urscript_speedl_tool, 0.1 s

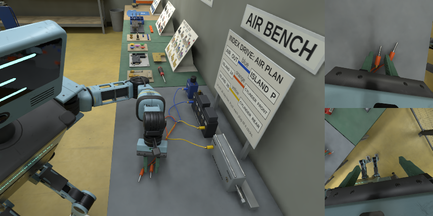R -257 295 -22, 0 100 0, -39 0 -92, 110. L -17 651 406, -2 94 -33, -100 0 6, 31. Base. Camera 672, 3 64 77, 100 -4 0

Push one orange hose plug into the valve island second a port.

speedl(in_tool([0.000, 0.000, 0.000, 0.00, 0.00, 0.00]), a=5) # right
rq_move(0) # right
speedl(in_tool([-0.039, -0.001, -0.007, 0.00, 0.00, 0.00]), a=5) # left
rq_move(182) # left
set_base([0.000, 0.000, 0.00])
